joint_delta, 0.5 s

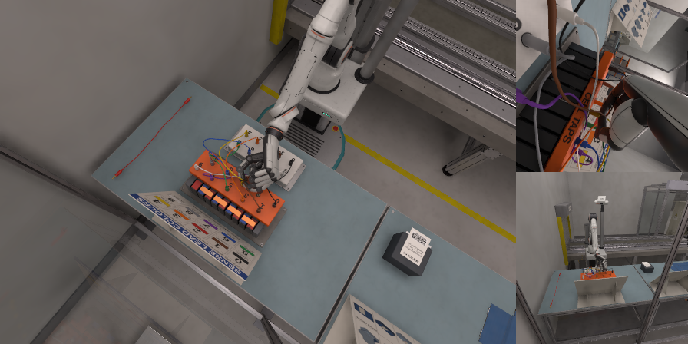R joints 2 12 137 -1 -53 -58, 686 -14 162, 83 -47 -31, 49 87 -2, 0, tips 23 55 154, 26 75 157, 10 64 89, -14 60 80, -31 60 72. Torso joints 525. Base. Camera 943 160 1113, -32 -14 -94, -53 85 5

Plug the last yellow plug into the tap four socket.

R500493501494513499506t502489502i499513499m499498511r500497510l501497507
